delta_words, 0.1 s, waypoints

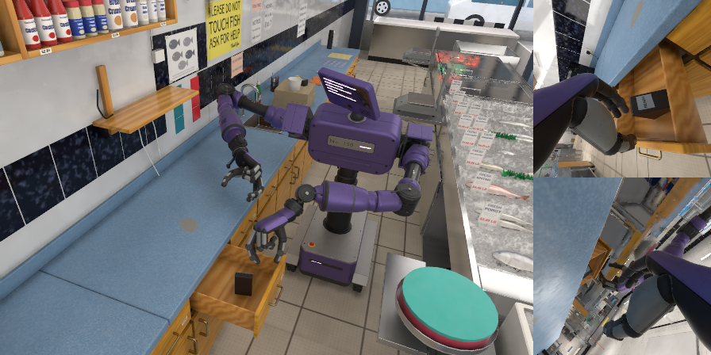R -94 1003 1491, -36 9 -93, 91 27 -33, 117, tips 26 10 218, 42 153 219, 11 153 220, -17 70 116, -37 68 105. L 56 1145 1165, -2 87 -50, 98 11 15, 63, tips 27 -35 218, 42 -123 219, 11 -125 219, -17 -70 116, -38 -69 104. Camera 1893, 3 53 85, 100 -5 0

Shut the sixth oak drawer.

R right 1 close 1i500500500m500500500r500501499l501500500 L right 36 down 3 near 1 tipaway 6 ccw 12 tipleft 1 close 26t499487500i500516500m500515500r500500500l500500500
